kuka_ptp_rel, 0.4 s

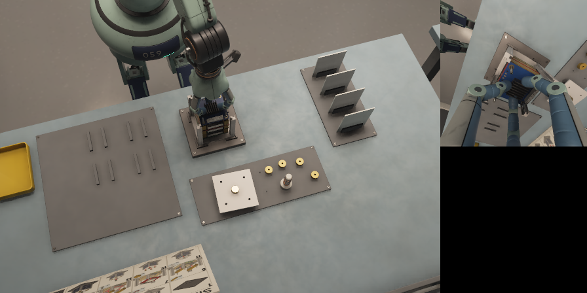R joints -12 11 123 -2 37 15, 371 82 114, 2 1 -100, 100 -2 2, 25, tips 0 -13 145, 22 12 146, -20 11 146. Torso joints 280. Base. Camera 934 -64 1136, -39 12 -91, 29 96 0

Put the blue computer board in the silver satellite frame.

PTP_REL {A1 0.03, A2 0.53, A3 0.19, A4 -0.03, A5 -0.71, A6 0.01}
GRIP(10.2)
SET_thumb({thumb_x 0.0, thumb_y -2.8, thumb_z 1.4})
SET_index({index_x 4.7, index_y 1.3, index_z 2.9})
SET_middle({middle_x -4.0, middle_y 2.4, middle_z 2.2})
